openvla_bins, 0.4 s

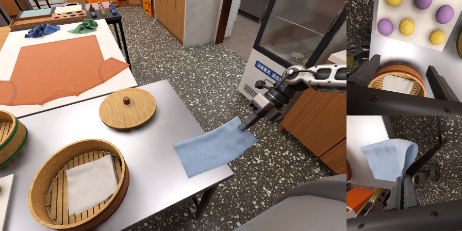R 242 40 572, -52 70 49, 78 16 61, 2. L -462 161 285, 0 67 74, -43 -67 61, 85. Base. Head -24 48. Camera 1323, 0 -67 -74

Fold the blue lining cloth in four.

136 116 120 137 144 115 0 128 128 128 128 128 128 196 128 128 128 128 128
